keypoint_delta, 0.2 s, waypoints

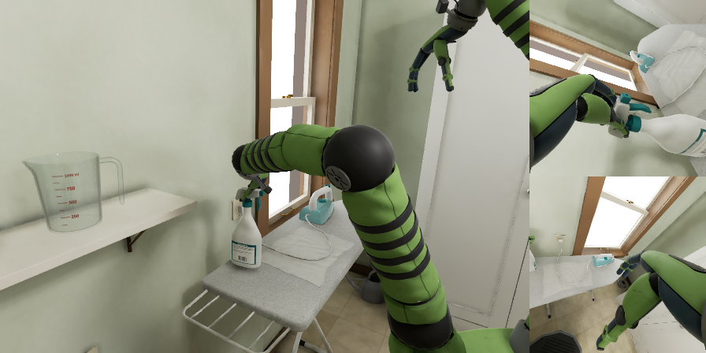R 440 -7 883, 0 100 0, -21 0 98, 118, tips 15 -28 141, 23 110 144, 6 110 144. L -53 336 982, -37 78 50, -57 24 -79, 22, tips 15 -22 148, 22 -59 144, 7 -60 144. Camera 1487, 0 27 96, 100 -1 0

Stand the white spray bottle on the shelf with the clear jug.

R500500500500500500500500499 L501477499508496511491503487t502470497i497524489m499512494
